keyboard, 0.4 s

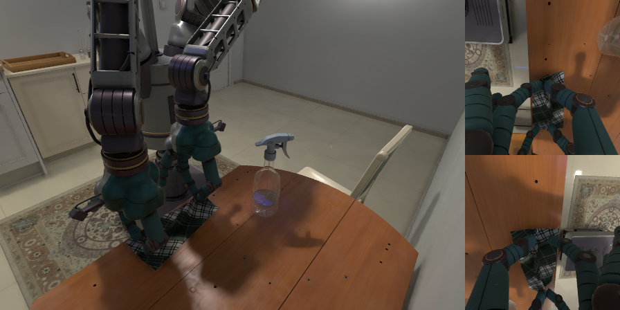R -218 532 449, -6 100 5, -76 -8 65, 29, tips 0 -31 232, 37 164 207, 0 27 235, -37 164 207. L -94 513 613, 1 100 -1, 77 -1 -63, 0, tips 0 18 232, 37 -138 227, 0 -10 235, -37 -124 232. Camera 1354, 1 53 85, 100 -2 0

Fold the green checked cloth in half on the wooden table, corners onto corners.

R> a27 f1 w28 x1 L> a22 f6 w24
